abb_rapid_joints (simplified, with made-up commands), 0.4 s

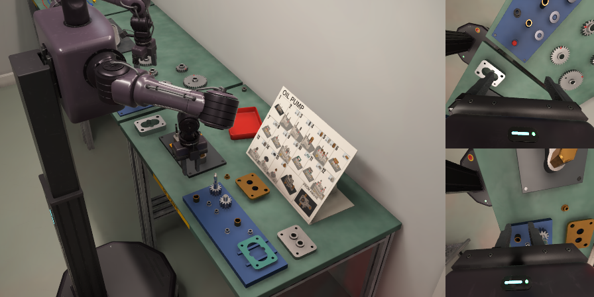R joints 88 52 -125 128 -60 -22 74, 297 -197 80, 0 0 -100, 100 -7 0, 36. L joints 115 78 -130 119 -74 -3 75, 370 354 171, 0 0 -100, 81 58 0, 110. Torso joints 894. Base. Camera -247 -1406 1256, 37 68 -63, 87 -49 0
T_ROB_R: MoveAbsJ [88.2,52.4,-124.9,127.5,-60.1,-22.2,73.7], v10, fine, tool0;
T_ROB_R: g_MoveTo 35.6;
T_ROB_L: MoveAbsJ [114.7,78.3,-129.5,119.3,-74.0,-3.5,74.5], v10, fine, tool0;
T_ROB_L: g_MoveTo 110.0;
Set_torso [894.4];
Set_base [0.0,0.0,0.0];

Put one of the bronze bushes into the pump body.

T_ROB_R: MoveAbsJ [81.6,68.9,-124.0,125.8,-55.4,-25.6,44.4], v200, fine, tool0;
T_ROB_L: MoveAbsJ [114.4,78.0,-129.6,119.0,-73.7,-3.5,74.4], v10, fine, tool0;
Set_base [-0.2,0.0,0.0];
